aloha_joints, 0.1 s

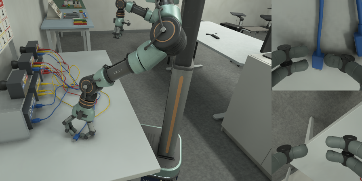R joints -14 12 124 12 -105 -75, 350 -272 168, 8 1 -100, 14 99 2, 24, tips 0 -21 129, 12 20 130, -12 20 131. L joints -30 42 86 24 -43 8, 288 543 5, 25 24 -94, -97 6 -24, 21, tips 0 19 129, 12 -19 130, -12 -19 130. Torso joints 887. Base. Camera -32 1042 580, 15 -83 -53, -98 -20 5
[-0.520, 0.731, 1.500, 0.422, -0.754, 0.133, 0.17, 0.000, 0.019, 0.129, 0.012, -0.019, 0.130, -0.012, -0.019, 0.130, -0.242, 0.212, 2.163, 0.214, -1.826, -1.310, 0.19, 0.000, -0.021, 0.129, 0.012, 0.020, 0.130, -0.012, 0.020, 0.131, 0.887, 0.000, 0.000, 0.000]

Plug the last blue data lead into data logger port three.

[-0.519, 0.729, 1.492, 0.425, -0.747, 0.128, 0.17, 0.000, 0.019, 0.129, 0.012, -0.017, 0.130, -0.012, -0.017, 0.130, -0.241, 0.209, 2.164, 0.211, -1.827, -1.311, 0.19, 0.000, -0.022, 0.129, 0.012, 0.020, 0.130, -0.012, 0.021, 0.131, 0.887, 0.000, 0.000, 0.000]
